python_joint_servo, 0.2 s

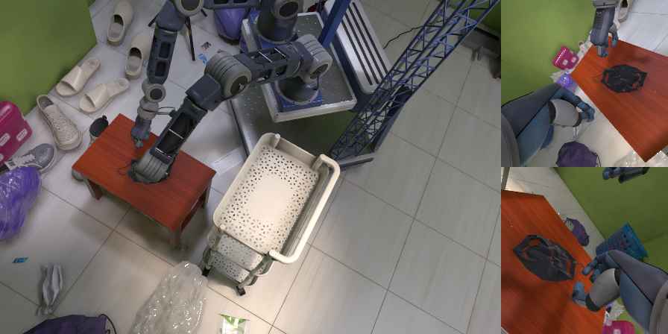R joints -1 74 30 84 4 -6 -51, 763 146 437, 3 5 -100, 66 75 6, 9, tips 14 24 91, 15 55 92, 5 37 63, -8 34 55. L joints 18 63 -14 65 41 54 -97, 780 346 554, -20 20 -96, -64 71 28, 0, tips 9 -37 104, 16 -41 105, 5 -37 54, -8 -35 49. Torso joints 256. Camera 794 878 1842, -25 -35 -90, -95 28 16
right.servo_j([-0.017, 1.299, 0.524, 1.457, 0.076, -0.100, -0.885])
right.gripper.move(0.009)
right.move_thumb(0.014, 0.024, 0.091)
right.move_index(0.015, 0.055, 0.092)
right.move_middle(0.005, 0.037, 0.063)
right.move_ring(-0.008, 0.034, 0.055)
left.servo_j([0.308, 1.103, -0.246, 1.135, 0.723, 0.934, -1.689])
left.gripper.move(0.000)
left.move_thumb(0.009, -0.037, 0.104)
left.move_index(0.016, -0.041, 0.105)
left.move_middle(0.005, -0.037, 0.054)
left.move_ring(-0.008, -0.035, 0.049)
torso.move(0.256)

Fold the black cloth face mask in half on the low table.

right.servo_j([-0.171, 1.253, 0.387, 1.475, 0.248, -0.180, -0.769])
right.move_ring(-0.008, 0.033, 0.055)
left.servo_j([0.312, 1.119, -0.276, 1.046, 0.698, 0.992, -1.621])
left.move_thumb(0.014, -0.045, 0.101)
left.move_index(0.016, -0.033, 0.102)
left.move_middle(0.005, -0.038, 0.053)
